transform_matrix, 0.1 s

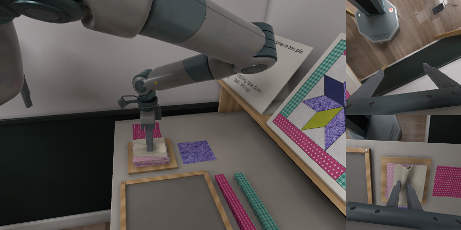R 443 -252 56, 0 0 -100, 97 24 0, 19. L 443 276 193, 0 0 -100, 0 100 0, 128. Base. Camera -222 -438 598, 85 13 -51, 15 -99 1
right matrix: -0.237 0.972 0.001 0.443 0.972 0.237 -0.002 -0.252 -0.002 0.000 -1.000 0.056; gripper: 0.019
left matrix: -1.000 0.000 -0.001 0.443 0.000 1.000 0.000 0.276 0.001 0.000 -1.000 0.193; gripper: 0.128
base: 0.000 0.000 0.000

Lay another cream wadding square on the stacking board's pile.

right matrix: -0.237 0.972 0.003 0.440 0.972 0.237 -0.001 -0.253 -0.002 0.002 -1.000 0.056; gripper: 0.023
left matrix: -1.000 0.000 0.000 0.443 0.000 1.000 0.000 0.276 0.000 0.000 -1.000 0.194
